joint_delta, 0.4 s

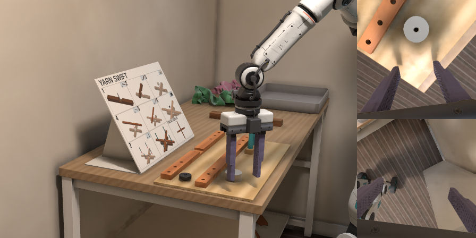R joints -10 121 23 98 122 -95 19, 386 -422 386, 0 0 -100, 0 -100 0, 128. L joints 55 123 -117 81 131 -42 -74, -9 707 54, 0 0 -100, -15 -99 0, 66. Torso joints 403. Base. Camera -950 1469 512, 83 -49 -25, -51 -86 2

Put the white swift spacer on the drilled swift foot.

L436483579556462515596500
